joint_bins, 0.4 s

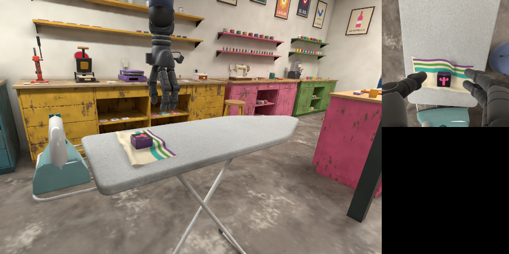R joints -37 122 15 83 -66 27 -31, 708 -773 1032, 1 0 -100, -71 71 -1, 85, tips 0 -54 177, 15 53 178, -15 53 178. Torso joints 690. Camera 478 -129 1167, 17 -93 -31, -98 -20 5

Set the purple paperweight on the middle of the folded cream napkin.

139 125 122 128 122 129 121 143 128 128 128 128 128 128 128 128 128 128
